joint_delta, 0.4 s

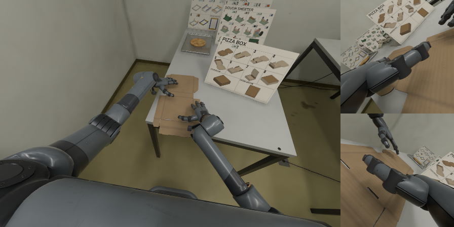R joints 2 16 -37 103 -11 -54 35, 541 -77 734, 17 3 -98, 97 19 18, 88, tips 118 40 51, 32 136 104, 6 153 101, -22 144 97. L joints 41 16 -19 53 54 -47 -37, 730 137 733, 13 -11 -99, -73 66 -17, 91, tips 117 -40 51, 33 -142 96, 6 -153 101, -22 -144 97. Torso joints 619. Base. Camera 122 11 1363, 57 9 -82, 15 -99 0

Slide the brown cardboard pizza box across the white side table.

R493490498443479555515502t500500500i500506494m500500500r500499501 L456492495518492525490499t500499500i500500500r500500500 B500500500
